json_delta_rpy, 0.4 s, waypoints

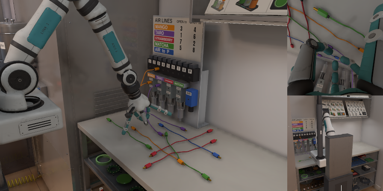R 571 -35 91, 38 -2 -92, 41 90 15, 28, tips 0 -22 133, 113 -37 129, 13 18 133, -13 18 133, -113 -37 129. Base. Camera -84 -932 594, 55 77 -32, 81 -58 0

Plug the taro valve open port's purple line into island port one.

{"arm": {"position": {"x": 16.3, "y": -6.4, "z": -5.5}, "rotation": {"roll": -4.8, "pitch": 10.2, "yaw": 26.3}, "thumb": {"thumb_x": 0.0, "thumb_y": 0.1, "thumb_z": 0.0}, "index": {"index_x": 0.5, "index_y": 0.2, "index_z": -0.4}, "middle": {"middle_x": 0.1, "middle_y": 0.2, "middle_z": 0.1}, "ring": {"ring_x": -0.4, "ring_y": -0.6, "ring_z": 0.2}, "little": {"little_x": 0.1, "little_y": 0.0, "little_z": 0.1}}}
